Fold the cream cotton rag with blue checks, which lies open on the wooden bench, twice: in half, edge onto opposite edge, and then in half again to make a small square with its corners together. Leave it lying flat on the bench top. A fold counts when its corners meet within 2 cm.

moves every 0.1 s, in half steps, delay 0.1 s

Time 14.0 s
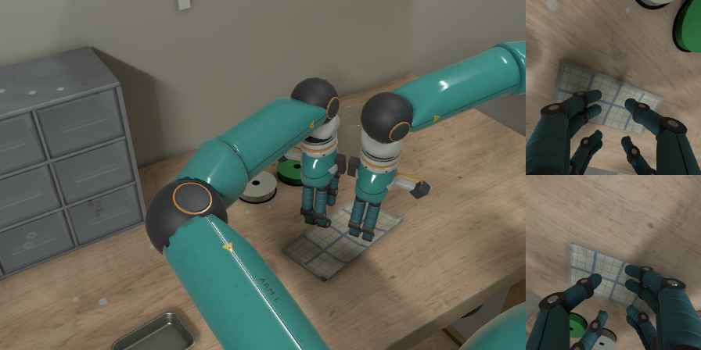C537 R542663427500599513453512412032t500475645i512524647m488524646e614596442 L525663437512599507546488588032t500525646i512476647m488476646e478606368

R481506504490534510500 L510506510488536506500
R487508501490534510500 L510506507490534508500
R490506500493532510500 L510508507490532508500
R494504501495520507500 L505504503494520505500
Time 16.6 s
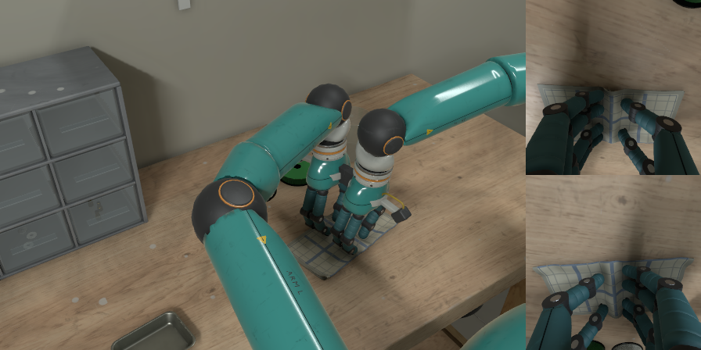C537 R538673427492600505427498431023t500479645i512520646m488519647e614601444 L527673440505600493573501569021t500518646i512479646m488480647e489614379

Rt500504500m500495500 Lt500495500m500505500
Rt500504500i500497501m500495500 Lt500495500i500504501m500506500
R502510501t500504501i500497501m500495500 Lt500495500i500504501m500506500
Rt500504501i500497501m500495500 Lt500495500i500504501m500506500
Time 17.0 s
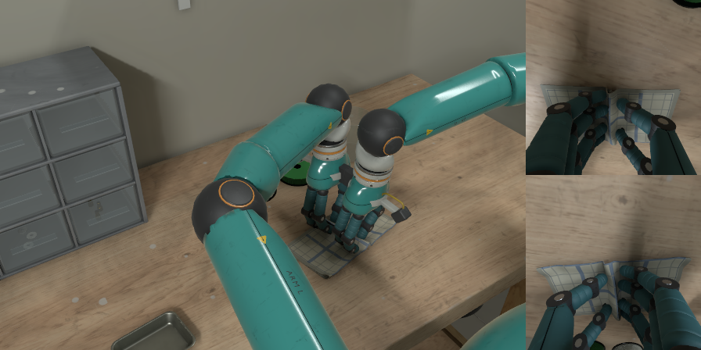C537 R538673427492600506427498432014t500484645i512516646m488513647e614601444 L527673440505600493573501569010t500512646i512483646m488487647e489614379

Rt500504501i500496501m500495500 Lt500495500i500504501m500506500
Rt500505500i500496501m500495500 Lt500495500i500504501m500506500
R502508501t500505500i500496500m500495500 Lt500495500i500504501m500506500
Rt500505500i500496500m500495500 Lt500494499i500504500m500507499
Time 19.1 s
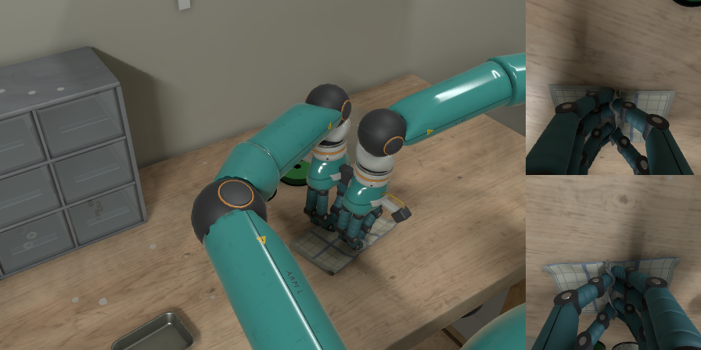C537 R539673428493600506427499431000t500490645i512505646m488504647e614601444 L528673440505600493573501569000t500507646i512492645m488494648e489614378

R515434513 L514432515
R524422519 L522424520
R527422524 L526424525
R527428524 L523428526
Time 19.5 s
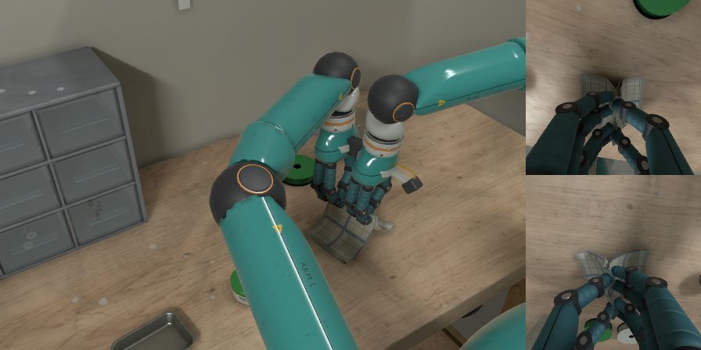C537 R542658431493600506427498431000t500490645i512505646m488504647e619597443 L531658443505600493573501569000t500507646i512492645m488494648e495609380

R520442516 L518440520
R512456508502500497500 L509456508501500498500
R496474495511500488500 L492474497510500490500
R478492482519500479500e434468476 L477492484521500480500
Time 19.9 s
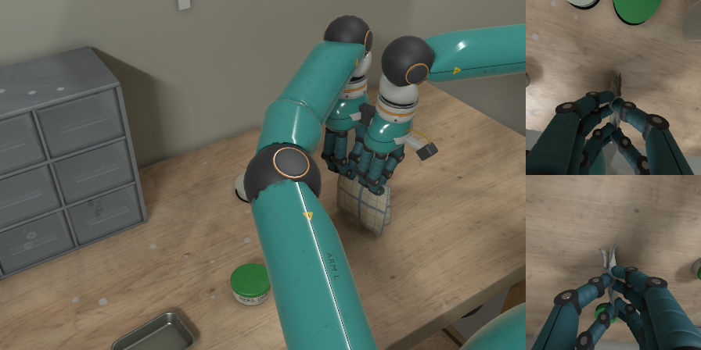C537 R546646434494600507427501431000t500490645i512505646m488504647e624593441 L535646446507600494573499569000t500507646i512492645m488494648e505604382

R461514466524500473500 L457514468525498474500
R450534453526502472500 L446532455526498472500
R443554446526502472500 L441552448526500472500
R440570442528500470500 L438568445526500472500e369556393
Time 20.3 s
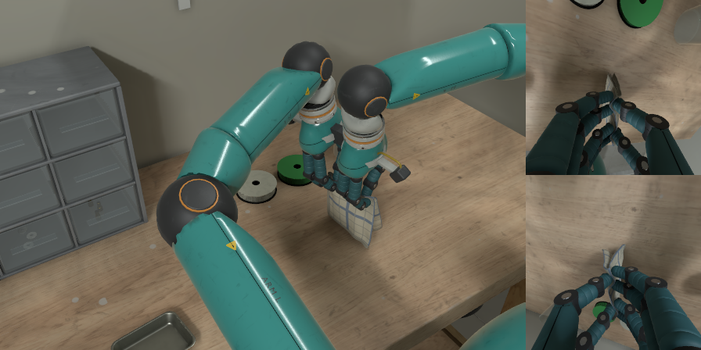C537 R538651427513596524430526434000t500490645i512505646m488504647e606588436 L527651439525596512570474566000t500507646i512492645m488494648e481606371

R442578443526500472500 L436576444525500471500
R445578445524500475500 L441576445524498473500
R454566454518500481500 L451566454519498479500
R464550463513500487500e430526442 L462548467513500487500
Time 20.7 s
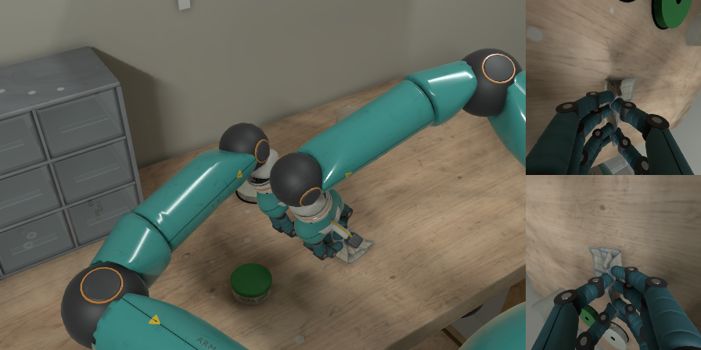C537 R526666416531586541437551441000t500490645i512505646m488504647e577593423 L515666428543586528562449559000t500507646i512492645m488494648e457619348

R482528480507500493500e461510461 L478526482507500493500
R494512491
hold
hold
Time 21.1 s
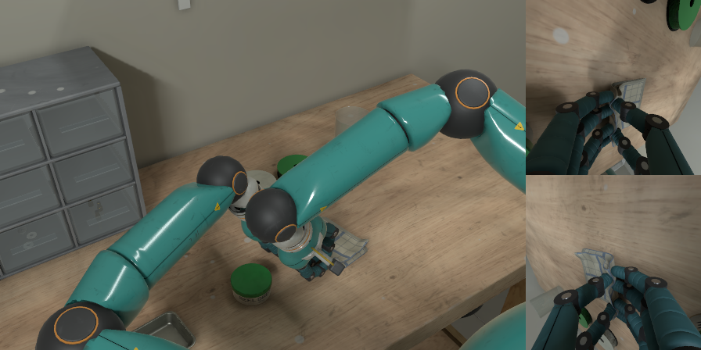C537 R523670413535582545440556443000t500490645i512505646m488504647e567597415 L512670425547582532560444557000t500507646i512492645m488494648e451624339

L498502499
hold
Lt500482491
R499500497t500510495i500496498m500493496 L497498498t500489494i500504498m500509495
R498496496t500491499i500514501m500513500 L495494497t500510499i500487501m500490499
R497492493t500474500i500525501m500530500 L495492497t500527500i500473501m500473499
R496490492t500469501i500531501 L495490497t500529501i500471502m500468500
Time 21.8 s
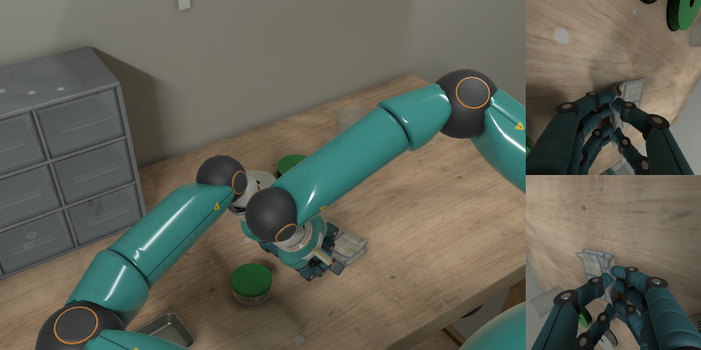C537 R522670413535582544440556443000t500490645i512507646m488505647e567597414 L511670425547582532560444557000t500508645i512490645m488493647e451624339

R493488493i500525500m500527499 L496488492t500526500i500478501m500474500
R493486493t500489500m500514499 L494484491
R493482493498500503500 L492480490t500506499
R495480494494500508500 L491476492501502498500
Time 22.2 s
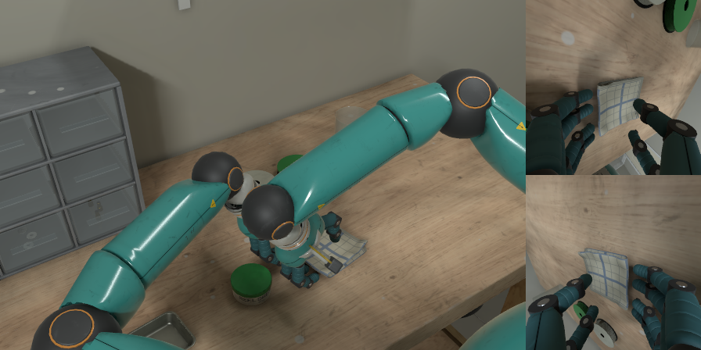C537 R521667411535582544440556443059t500460646i512537647m488537647e567596413 L510667423547582532560444557059t500539646i512462647m488462647e451623337

R502482501487502515500 L494462498495502504500
R510486507480502522500 L496446509487500513500
R521490515476502527500 L504440519481500521500
R530496520476504527500 L507442525480500522500e543444561
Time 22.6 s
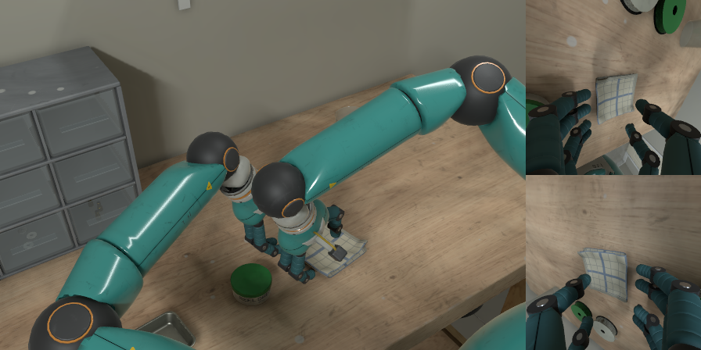C537 R521663411526589536434544439063t500459646i512540646m488539646e573592418 L508659423544585529562448559063t500540645i512461647m488460647e452619339

R532504524475504526500 L508446527480500522500
R533510525475502526500 L510452528480500522500
R532520524476502527500 L511460527480500522500
R527526521477504526500 L509466526481500521500
